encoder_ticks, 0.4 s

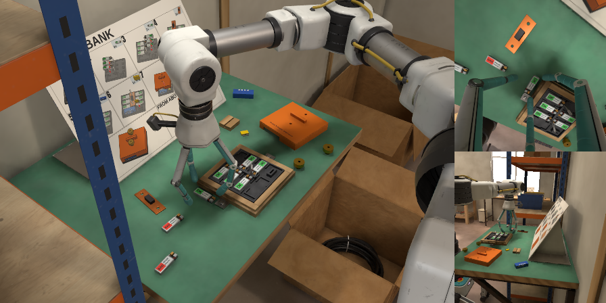R joints 94 42 -85 103 -91 94 -25, 505 -115 877, 0 0 -100, -7 -100 0, 62, tips 0 -38 199, 32 19 199, -32 19 199. Torso joints 272. Camera 94 429 1582, 40 -63 -66, -85 -53 -1
3114,2529,1076,3220,1011,3112,1763,62,0,-38,199,32,19,199,-32,19,199,272

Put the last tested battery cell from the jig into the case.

3111,2516,1078,3206,1022,3116,1768,65,0,-38,199,33,19,199,-33,19,199,272
